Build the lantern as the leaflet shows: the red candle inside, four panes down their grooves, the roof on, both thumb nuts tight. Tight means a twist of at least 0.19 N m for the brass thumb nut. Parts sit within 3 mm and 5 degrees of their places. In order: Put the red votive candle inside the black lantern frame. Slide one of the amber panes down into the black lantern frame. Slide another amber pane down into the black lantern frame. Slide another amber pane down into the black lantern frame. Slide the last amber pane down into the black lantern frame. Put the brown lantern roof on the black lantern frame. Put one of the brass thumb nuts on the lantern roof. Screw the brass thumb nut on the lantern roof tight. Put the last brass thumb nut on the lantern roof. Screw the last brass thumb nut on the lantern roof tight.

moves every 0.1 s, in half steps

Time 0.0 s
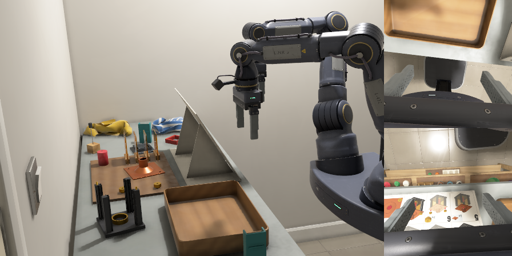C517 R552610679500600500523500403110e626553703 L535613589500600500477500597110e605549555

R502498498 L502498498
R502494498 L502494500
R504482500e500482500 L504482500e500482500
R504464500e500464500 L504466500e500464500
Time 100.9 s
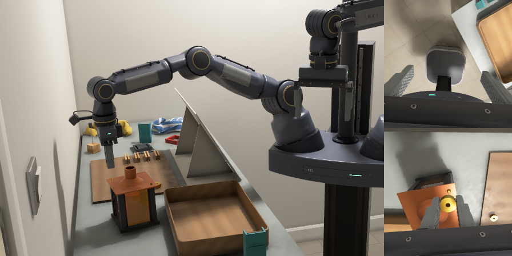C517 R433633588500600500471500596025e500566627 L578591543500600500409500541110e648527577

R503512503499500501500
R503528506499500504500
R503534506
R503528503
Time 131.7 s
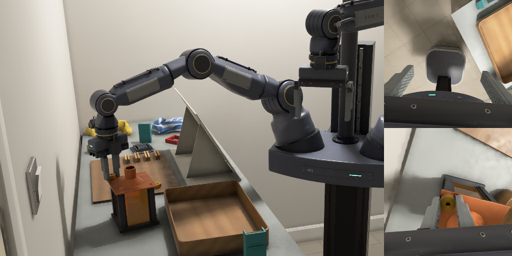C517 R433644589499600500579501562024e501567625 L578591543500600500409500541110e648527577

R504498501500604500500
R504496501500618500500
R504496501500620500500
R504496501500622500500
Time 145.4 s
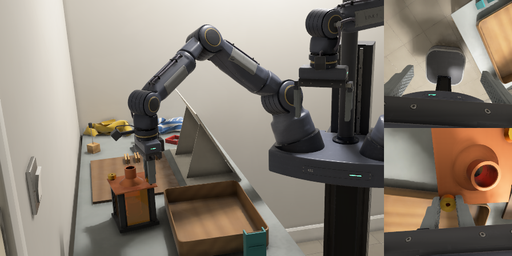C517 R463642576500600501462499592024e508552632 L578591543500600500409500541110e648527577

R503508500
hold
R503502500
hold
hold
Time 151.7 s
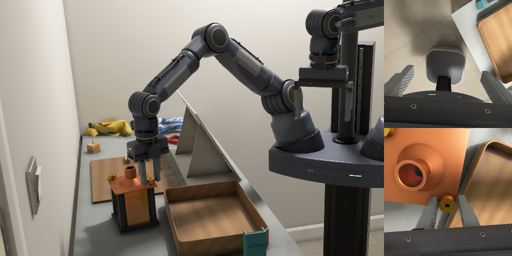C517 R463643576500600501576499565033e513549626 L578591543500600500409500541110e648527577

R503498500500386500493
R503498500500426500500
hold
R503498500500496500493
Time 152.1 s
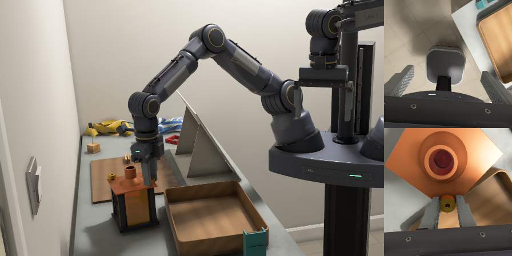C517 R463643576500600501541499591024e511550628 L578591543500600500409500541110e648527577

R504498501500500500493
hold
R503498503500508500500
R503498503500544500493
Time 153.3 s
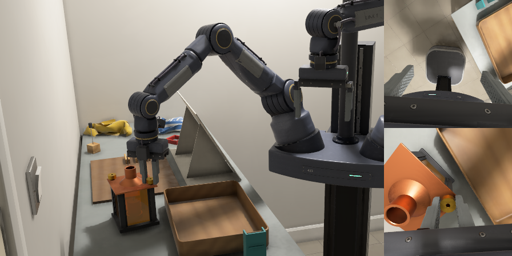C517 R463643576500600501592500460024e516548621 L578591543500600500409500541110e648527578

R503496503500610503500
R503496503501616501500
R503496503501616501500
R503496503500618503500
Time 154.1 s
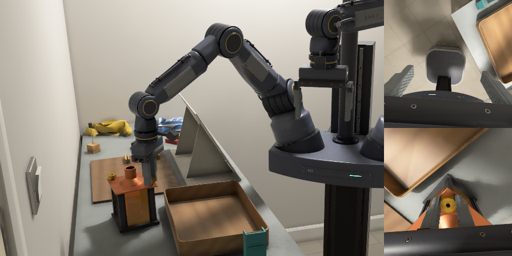C517 R463644576500600501452501412024e522548612 L578591543500600500409500541110e648527578

R503496503501618501500
R503496503500616503500
R503496503500616503500
R503496503501616501500
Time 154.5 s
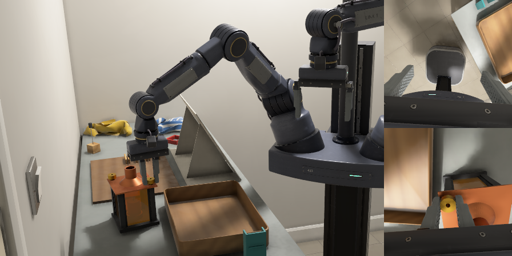C517 R463644576500600500403500477024e526549607 L578591543500600500409500541110e648527578

R503496503501618501500
R503494503500616503500
R503494503500616503500
R503494503501616501500
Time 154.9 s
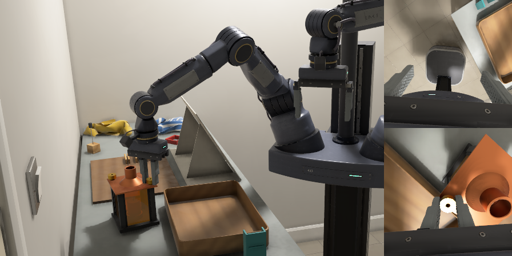C517 R463644576500600500418500557024e529551601 L578591543500600500409500541110e648527578

R503494503501608501500
R503494503501568501500
hold
R503494503501504501500
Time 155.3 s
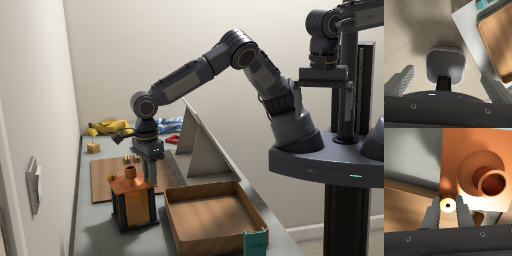C517 R463644576500600500448500585024e532553598 L578591543500600500409500541110e648527578

hold
R503494503501500501515
R503494503501498501510
hold
hold
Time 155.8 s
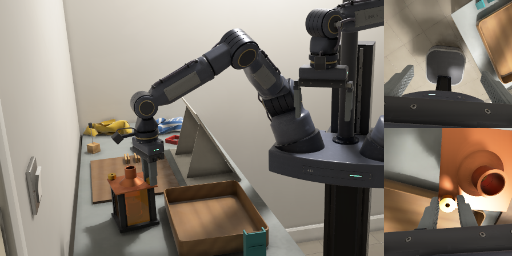C517 R463643576500600500448500585034e532553598 L578591543500600500409500541110e648527578

hold
hold
R503500500500492500500
R503500500500456500500
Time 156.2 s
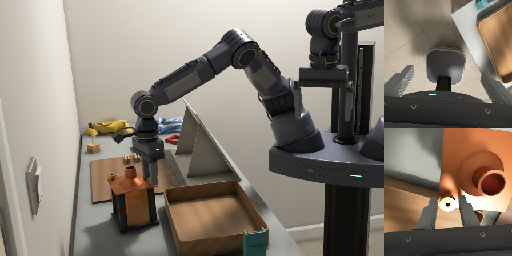C517 R463643576500600501443499582034e532553598 L578591543500600500409500541110e648527578

R503498500500412500500e490494513
R501498501500386500500
R501496501501378499500
R503498503501380499500
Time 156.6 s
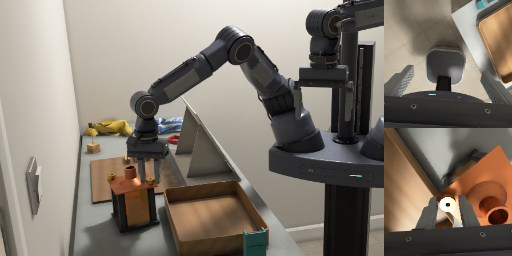C517 R463643576500600501401500517034e529551602 L578591543500600500409500541110e648527577

R503498500499382499500
R504498501499380499500
R501496501501378499500
R501498501501378499500
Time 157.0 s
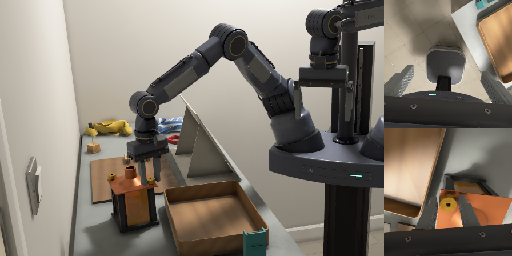C517 R463643576500600501417501444034e525548608 L578591543500600500409500541110e648527577

R503498500500382500500
R504498501500380500500
R504498501501380499500
R501498501501378499500
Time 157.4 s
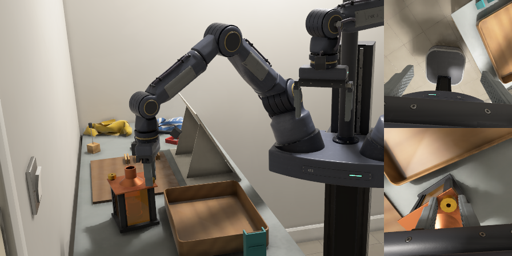C517 R463643576500600501499501400034e522548613 L578591543500600500409500541110e648527577

R501498501500380497500
R501498501499396499500
R504498501500404500500
R504498501500400500500
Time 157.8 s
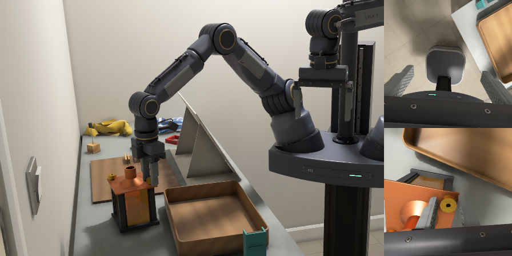C517 R463643576499600501568501426034e518548618 L578591543500600500409500541110e648527577

R503498500501388499500
R501498501501382499500
R503498500501378499500
R503498503499378499500
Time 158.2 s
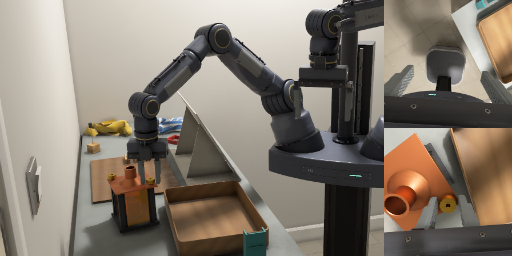C517 R463644576500600501600500502034e515549622 L578591543500600500409500541110e648527577

R504498501499380499500
R503498503500382500500
R503498500500382500500
R503498500501380499500
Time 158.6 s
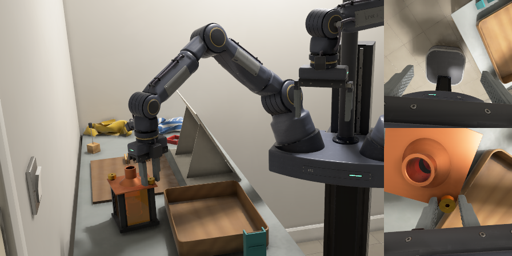C517 R463643576499600501564500577034e512550627 L578591543500600500409500541110e648527577

R503498500501388499493
R503498500500428500500
hold
R504498501500496500500
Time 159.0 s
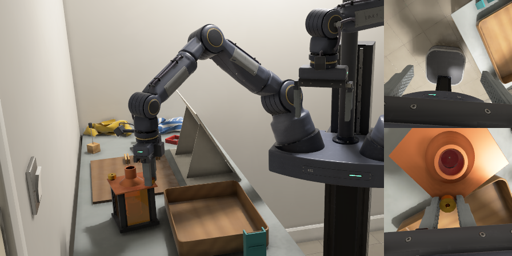C517 R463643576499600501526499596027e510551629 L578591543500600500409500541110e648527577

R504498501500500500493
hold
R503498503
R503498503500500500493
R503498503500506500500
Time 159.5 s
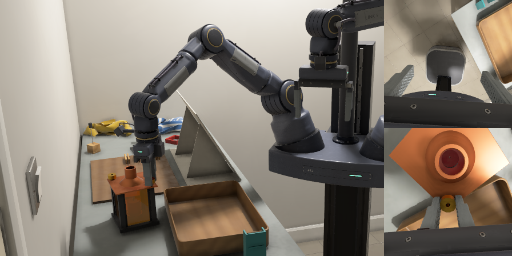C517 R463643576499600501526499596024e510551629 L578591543500600500409500541110e648527577

R503498503500546500504
R503498503500590500500
R503498503499616501500
R503498503500622503500
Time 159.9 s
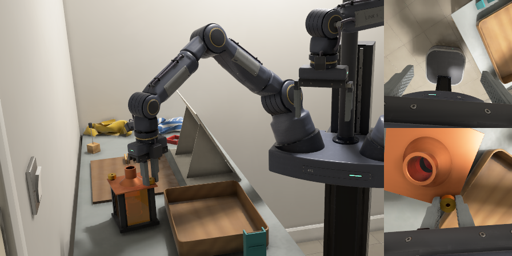C517 R463644576500600500578500563024e511550627 L578591543500600500409500541110e648527577

R503498503500622503500
R503498503501622501500
R503496503501622501500
R503496503500622503500
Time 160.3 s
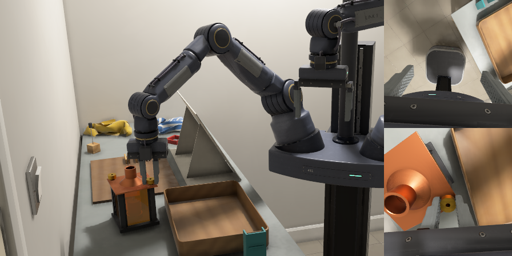C517 R463644576500600501598500481024e515549623 L578591543500600500409500541110e648527578

R503496503500624503500
R503496503501618501500
R503496503501608501500
R503496503501596501500
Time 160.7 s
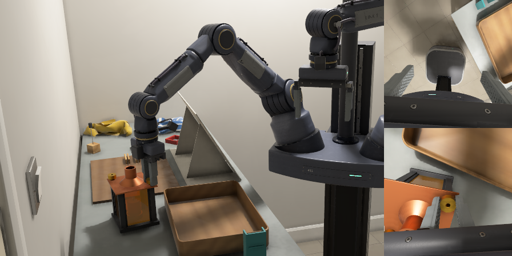C517 R463644576500600501555501416024e518548619 L578591543500600500409500541110e648527578

R503496503501602501500
R503496503501612501500
R503496503500618503500
R503496503500622503500e522502465
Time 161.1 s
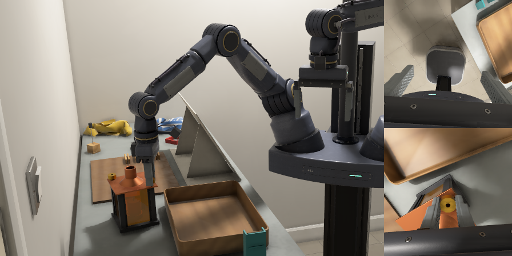C517 R463644576500600500479500402024e521548614 L578591543500600500409500541110e648527578

R503496503501622501500
R503496503501624501500
R503496503501624501500
R503496503501622501500
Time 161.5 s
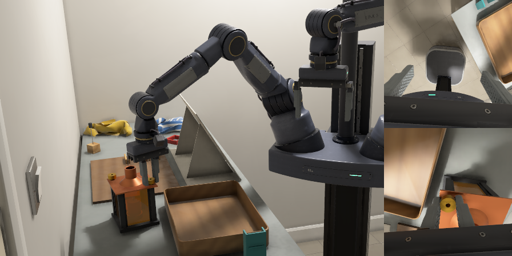C517 R463644576501600501412501453024e525549608 L578591543500600500409500541110e648527578

R503496503500620503500
R503496503500622503500
R501494501501620501500
R501494501501620501500
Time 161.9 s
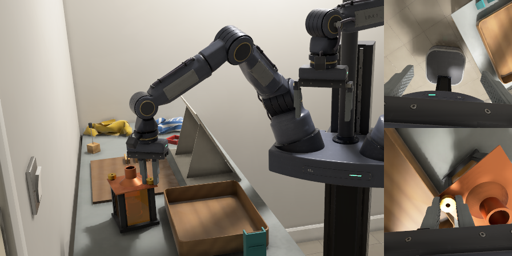C517 R463644576501600500404501527024e529550602 L578591543500600500409500541110e648527578

R501494501500620503500
R501494501500612503500
R501494501501570501500
R501494501501528501500
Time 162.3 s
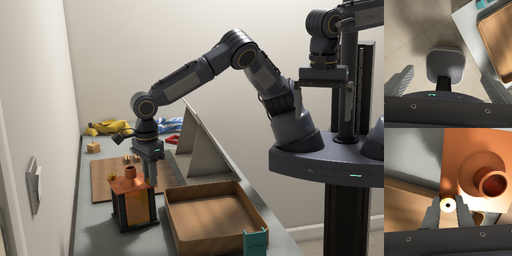C517 R463644576501600500447500585024e532553597 L578591543500600500409500541110e648527578

hold
hold
R501494501501500501514
R501494501501500501510
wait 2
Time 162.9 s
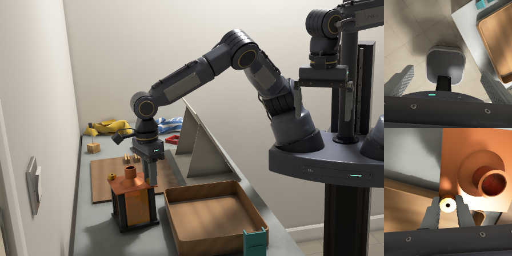C517 R463644576500600500447500585032e532553597 L578591543500600500409500541110e648527578

hold
hold
R504500501500494500500
R504500501500456500500
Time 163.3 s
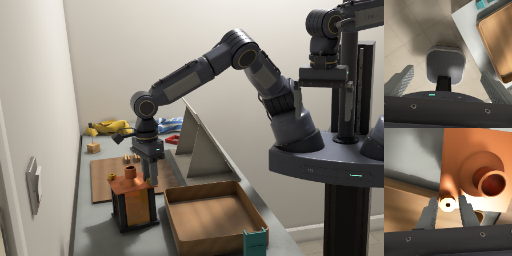C517 R463643576500600501443499582034e532553597 L578591543500600500409500541110e648527577

R503498503500412500500
R503498503500386500500
R503498500500380500500
R503498500501380499500
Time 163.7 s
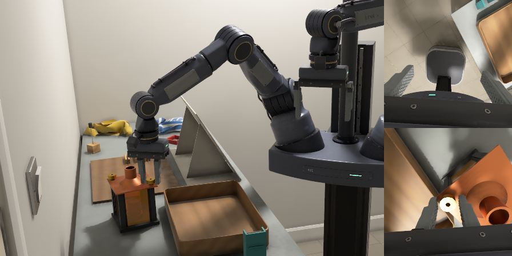C517 R463644576500600501402499518034e529550602 L578591543500600500409500541110e648527577

R501498501501382499500
R503498503501378499500
R503498503499380499500
R503498500500378497500
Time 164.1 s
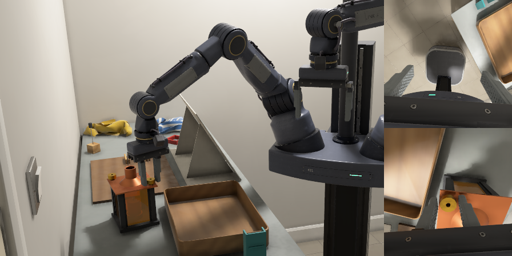C517 R463644576500600501423500436034e525548608 L578591543500600500409500541110e648527577

R501498501501378499500
R503498500500380500500
R504498501499380499500
R504498501501382499500
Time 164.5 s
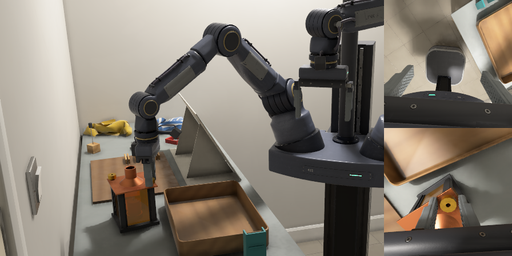C517 R463644576500600501499501400034e521547614 L578591543500600500409500541110e648527577

R501498501501380499500
R501496501500394500500
R501498501499402499500
R504498501501402499500
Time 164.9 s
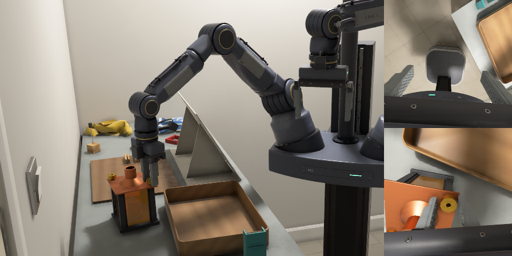C517 R463644576500600501567501426034e518548619 L578591543500600500409500541110e648527577

R503498500501388499500
R503498500500380500500
R503498503499380499500
R504498501501378499500
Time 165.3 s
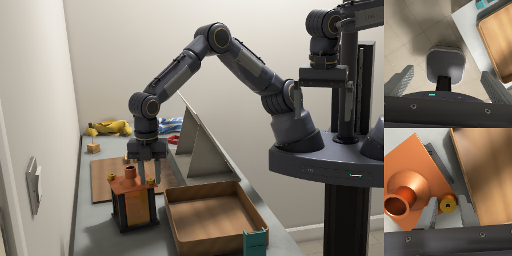C517 R463644576500600501600500501034e514548623 L578591543500600500409500541110e648527577

R503498500501380499500
R503498500500378500500
R501498501499380499500
R503498503500382500500
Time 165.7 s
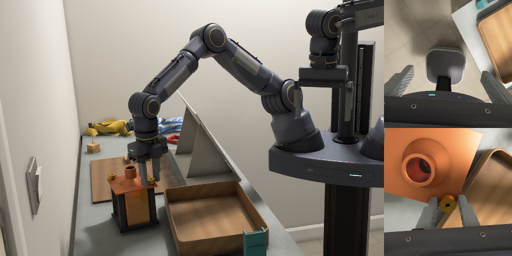C517 R463644576500600501564500577034e511550627 L578591543500600500409500541110e648527577

R504498501501388499493
R503498500500428500500
R503498500500472500500
R503498500500496500504
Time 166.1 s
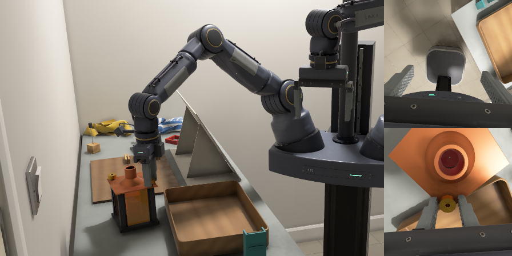C517 R463644576499600501526499597027e509551630 L578591543500600500409500541110e648527577

R504498501500500500504
R503498503500500500493
hold
hold
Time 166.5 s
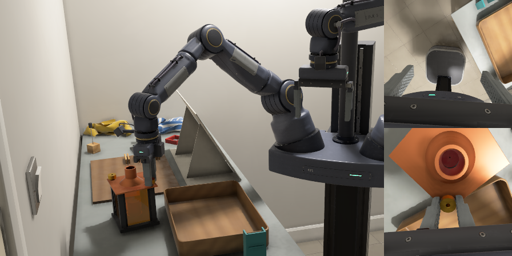C517 R463644576499600501526499597024e509551630 L578591543500600500409500541110e648527577

hold
hold
R503498503500508500493
R504498501500546500504
R504498501499590501500
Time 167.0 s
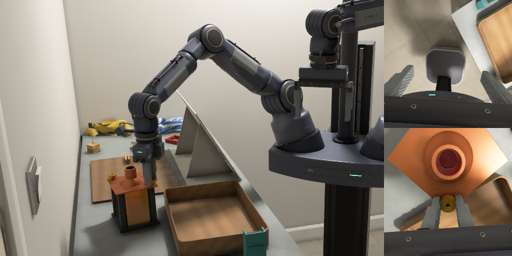C517 R463644576500600501537499593024e510551629 L578591543500600500409500541110e648527577

R503498500499616501500
R501498501499620501500
R501498501500618503500
R501498501500618503500
